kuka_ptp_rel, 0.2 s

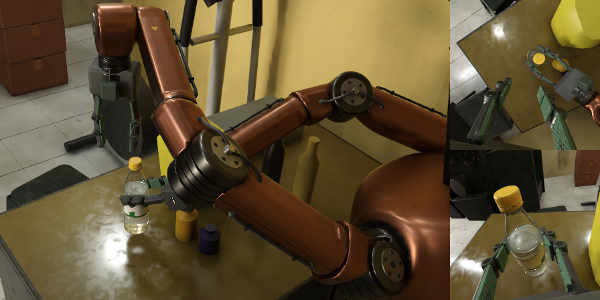R joints 139 -5 -101 60 -119 54 -84, 674 397 120, 81 34 -47, 39 -92 -1, 61. L joints -35 139 71 70 120 -106 -24, 653 457 314, 1 0 -100, -71 -71 -1, 58. Torso joints 148. Camera -193 928 989, 59 -56 -58, -64 -77 9

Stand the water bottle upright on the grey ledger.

R: GRIP(53.2)
L: PTP_REL {A1 0.94, A2 -2.27, A3 -0.77, A4 -0.77, A5 -1.15, A6 -1.37, A7 -2.79}
L: GRIP(59.3)
